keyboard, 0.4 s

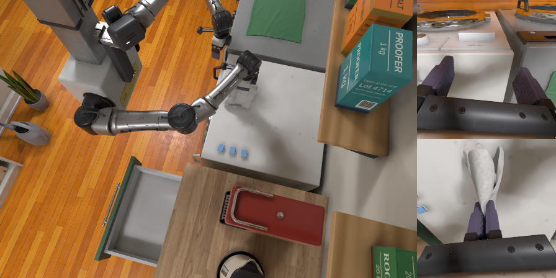R 151 1026 609, 0 100 0, 24 0 97, 4. L 55 1064 845, 0 100 0, 42 0 91, 94. Base. Camera 2036, 0 94 33, 100 0 0

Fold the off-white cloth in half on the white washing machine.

R> a3 r55 s13 x4
